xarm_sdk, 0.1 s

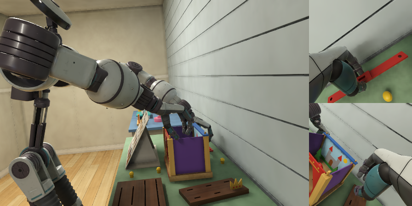R 612 -216 1005, 28 12 -95, 87 39 30, 27, tips 22 34 153, 30 81 155, 6 81 154. L 822 272 816, 1 0 -100, -100 1 -1, 19, tips 22 -38 153, 29 -77 154, 6 -77 155. Base. Camera 473 -1225 1252, 4 99 -11, 100 -5 -9
right.set_servo_cartesian([611.8, -216.5, 1004.8, 162.3, 0.0, 113.9])
right.set_gripper_position(190)
right.move_thumb(21.6, 34.3, 153.3)
right.move_index(30.1, 81.3, 154.6)
right.move_middle(5.7, 81.3, 154.2)
left.set_servo_cartesian([821.9, 272.2, 815.8, -179.6, 0.2, -90.5])
left.set_gripper_position(136)
left.move_thumb(21.9, -38.0, 153.2)
left.move_index(29.2, -77.4, 154.4)
left.move_middle(6.0, -77.3, 154.8)
base.move(0.0, 0.0, 0.0)

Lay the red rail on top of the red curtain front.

right.set_servo_cartesian([611.7, -216.5, 1004.8, 162.3, 0.1, 113.9])
right.move_thumb(21.6, 33.6, 153.3)
right.move_index(29.5, 81.7, 154.0)
left.set_servo_cartesian([818.4, 278.0, 838.5, -180.0, 0.2, -91.3])
left.set_gripper_position(30)
left.move_thumb(23.5, -55.3, 148.0)
left.move_index(29.0, -66.2, 150.8)
left.move_middle(6.3, -70.3, 152.1)
base.move(0.1, 0.0, 0.0)
